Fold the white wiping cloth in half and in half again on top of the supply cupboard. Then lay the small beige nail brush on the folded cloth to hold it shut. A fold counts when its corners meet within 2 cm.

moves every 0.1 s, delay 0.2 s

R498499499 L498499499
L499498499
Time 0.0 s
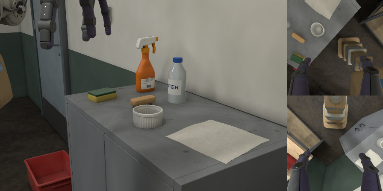C516 R472509370500600500523500597126t500426646i500574647e414438336 L471516446500600500477500403126t500575646i500426647e431438488

L500497501499498499500
L501496504497495499500
L503494508495492499500
L505492512494489499500e491505514
L506492515492486499500e487507517
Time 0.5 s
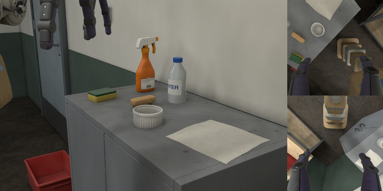C516 R472509370500600500523500597126t500426646i500574647e414439336 L472515447501600497482497402126t500575646i500426647e430440491

L506492517490484499500e486512522
L506492519487482499500e486517526
L506494522485481500500e485521528
L506497523484480501500e486526528
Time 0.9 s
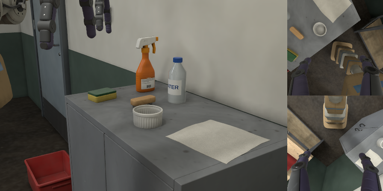C516 R472509370500600500523500597126t500426646i500574647e414438336 L475512454504598483504482402126t500575646i500426647e423445501

L506500522482479503500e488532529
L506505519480480505500e491536528
L506510515478481507500e495541527
L507514510477483509500e502545523
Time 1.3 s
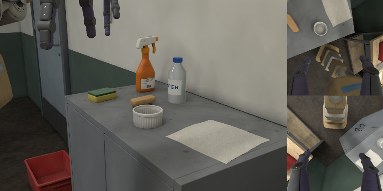C516 R472509370500600500523500597126t500426646i500574647e414439336 L479511464510590458534457416126t500575646i500426647e418459515

L508519503477486512500e508547519
L508523494477489514500e514549514
L509525484478492516500e522550508
L510525474481497517500e531546502
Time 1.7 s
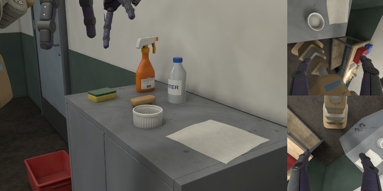C516 R472509370500600500523500597126t500426646i500574647e414438336 L483518467510572431559440446126t500575646i500426647e420480523

L509524465484500518500
L508521458488503518500e541536488
L506519453492507518500e549526481
L504515449497509517500e551515475
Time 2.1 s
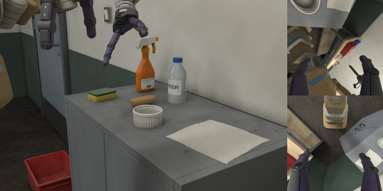C516 R473509370500600500523500597126t500426646i500574647e414438336 L487529454496551414577446465126t500575646i500426647e435499522

L501513451502510515500e548505470
L498512454507511513500e547496465
L498509459513510511500e544484461
L499507467517508508500e537474461
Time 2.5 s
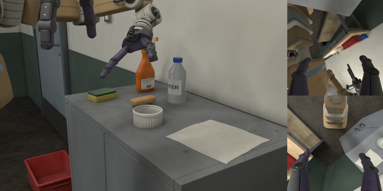C516 R473509370500600500523500597126t500426646i500574647e414438336 L489536433471544415582466454126t500575646i500426647e457502509

L501506475520506505500e531468460
L504504484523504502500e525463459
L509502493524502498500e517459461
L514499501524501493500e510458462
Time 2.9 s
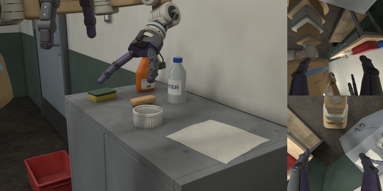C516 R472509370500600500523500597126t500426646i500574647e414438336 L489540420456560433579490439126t500575646i500426647e471489492

L519498509522501489500e505461463
L524497515520503485500e501465466
L527494519518506483500e498468468
L529490521517507482500e496471470
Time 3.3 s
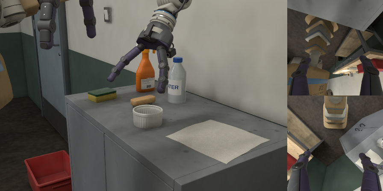C516 R472509370500600500523500597126t500426646i500574647e414438337 L497541423463583458577502437126t500575646i500426647e473472477

L528487522515507483500e494476474
L526484522514507484500e493479477
L522482520513506486500
L517482517511505489500
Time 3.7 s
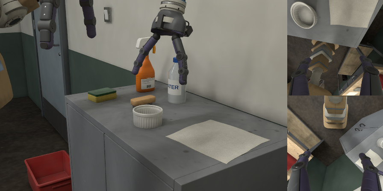C516 R472509370500600500523500597126t500426646i500574647e414438337 L511537434483597482571500430126t500575646i500426647e470460467

L513485514509504491500
L509488510506503494500
L504492505504502496500
L500496501
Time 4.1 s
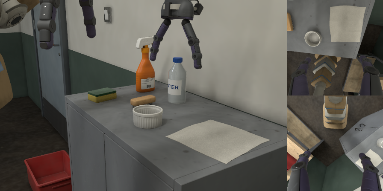C516 R472509370500600500523500597126t500426646i500574647e414438337 L519530441498600497566500425126t500575646i500426647e468455462

hold
L498499499
hold
hold
hold
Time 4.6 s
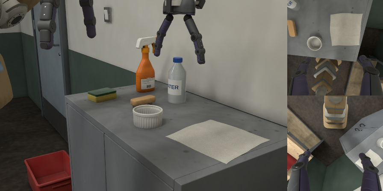C516 R472509370500600500523500597126t500426646i500574647e414438336 L521529443500600500565500424126t500575646i500426647e467455461

hold
L496498498
hold
L497498499
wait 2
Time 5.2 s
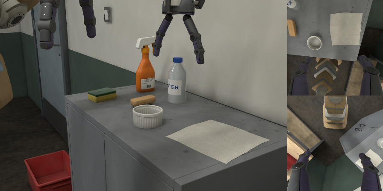C516 R472509370500600500523500597126t500426646i500574647e414438336 L520529442500600500565500424126t500575646i500426647e467455462

L498509499t500489500i500511500
L498521499t500488500i500512500
L498529500t500489500i500511500
L498530500t500493500i500511500
L498531499t500494500i500511500
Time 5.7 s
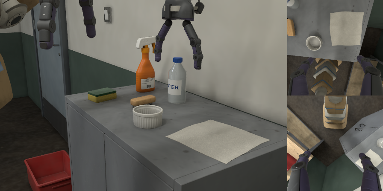C516 R472509370500600500523500597126t500426646i500574647e414438337 L520535442500600500565500424110t500564646i500437647e469458465

L498530499t500495500i500511500
L498530499t500494500i500511500
L498530499t500493500i500511500
L499529499t500492500i500511500e510524504
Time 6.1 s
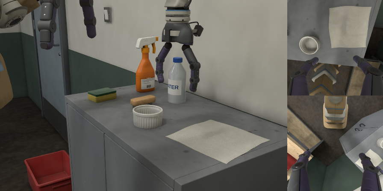C516 R472509370500600500523500597126t500426646i500574647e414438336 L520550442500600500565500424089t500556647i500450647e473466468

L499527500t500492500i500511500e510526505
L498522500500499500500t500492500i500512500
L498516500t500492500i500512500
L498508500t500493500i500512500
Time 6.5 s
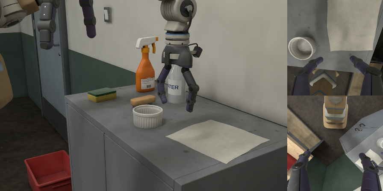C516 R473509370500600500523500597126t500426646i500574647e414438336 L520563442499600500566500425066t500546647i500463647e476475470

Lt500489500i500506500
Lt500488500i500506500
Lt500487500i500504500
Lt500497499i500506499
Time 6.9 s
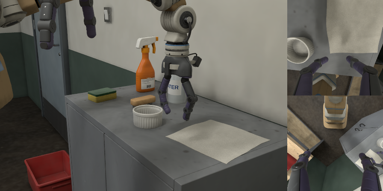C516 R472509370500600500523500597126t500426646i500574647e414438336 L520566442500600500566500425043t500534647i500475647e477476470

Lt500490496i500518494
L499498499t500496499i500505499
Lt500490498i500509497
L499498499t500502501i500494502
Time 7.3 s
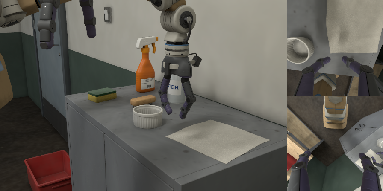C516 R472509370500600500523500597126t500426646i500574647e414438336 L520566442500600500566500425019t500522644i500487644e477476470

Lt500502501i500491502
Lt500503502
Li500495501
L497503501
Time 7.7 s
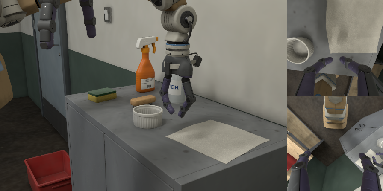C516 R472509370500600500523500597126t500426646i500574647e414438336 L520566442500600500566500425023t500522645i500482646e477476470

L496512502500501500500e502511504
L495519503e503518507
L495523503500501499500
L495522502500501499500
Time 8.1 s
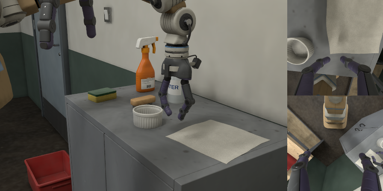C516 R472509370500600500523500597126t500426646i500574647e414438336 L519570443499600500565500424026t500522646i500479646e478480472

L496519501
L497514500
L498510500e502513500
L499506499e502512500
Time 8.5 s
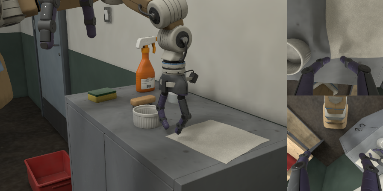C516 R472509370500600500523500597126t500426646i500574647e414438336 L518580444500600500565500424026t500522646i500479646e478486473

hold
hold
hold
hold
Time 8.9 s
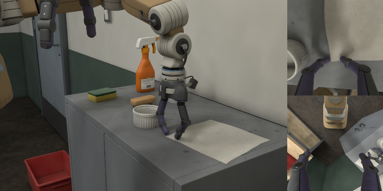C516 R472509370500600500523500597126t500426646i500574647e414438336 L518582444500600500565500424025t500521646i500479646e479488474

Lt500495500i500504500
L498499500
Lt500495500i500504500
Lt500496500i500504500
Lt500496500i500504500
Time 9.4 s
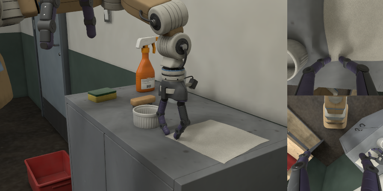C516 R472509370500600500523500597126t500426646i500574647e414438336 L518582444500600500565499424017t500516646i500483646e479488474

Lt500496500i500504500
Lt500496500i500504500
Lt500496500i500504500
Lt500496500i500504500
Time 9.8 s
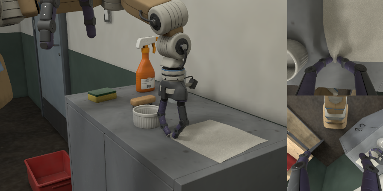C516 R472509370500600500523500597126t500426646i500574647e414438336 L518582444500600500565500424007t500511646i500487646e479488474

Lt500496500i500505500
Lt500497501i500505500
Lt500496501i500505500
Lt500495500i500506499
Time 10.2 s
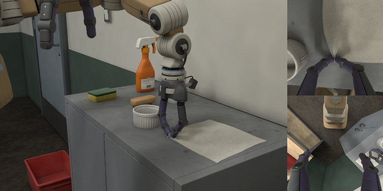C516 R472509370500600500523500597126t500426646i500574647e414438336 L518582444500600500565500424000t500507646i500490647e479488474

Lt500498499i500503499
Lt500494497i500510496
Lt500491496i500515494
Lt500490495i500516493
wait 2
L495491505
L491481511500501500500
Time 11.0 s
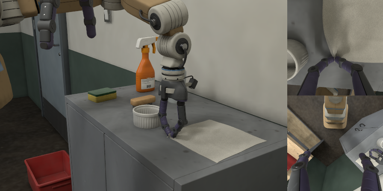C516 R472509370500600500523500597126t500426646i500574647e414438337 L518582444500600500565500424000t500507646i500491648e479488474

L487476516500503500500
L486476517500505500500
L491477509500512501500
L498478498501519501500
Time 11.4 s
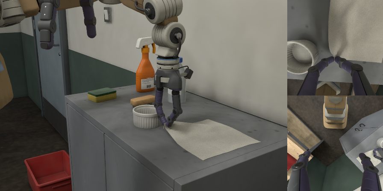C516 R472509370500600500523500597126t500426646i500574647e414438336 L514574451501600500561499421000t500507646i500491648e475483482

L505483485501521500500
L509489475500521500500
L510495470500518500500
L508499469500516500500
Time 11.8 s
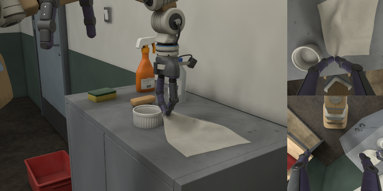C516 R472509370500600500523500597126t500426646i500574647e414438336 L516567446500600500535500406000t500506646i500491648e475478477

L507501470500514500500
L506502471500512500500
L505501474500510500500
L504500480500508499500
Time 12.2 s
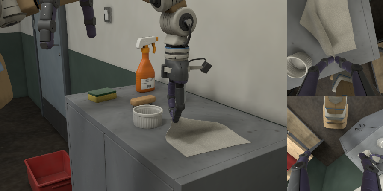C516 R472509370500600500523500597126t500426646i500574647e414438337 L520568433499600500514500401000t500506646i500491648e479479463

L501500489500505499500
hold
hold
L499498500
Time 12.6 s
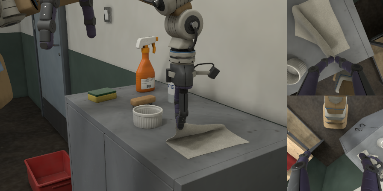C516 R472509370500600500523500597126t500426646i500574647e414438337 L521568427500600500506500400000t500506646i500491648e480480458

hold
hold
L500506493500501500500
L503514488500502500500
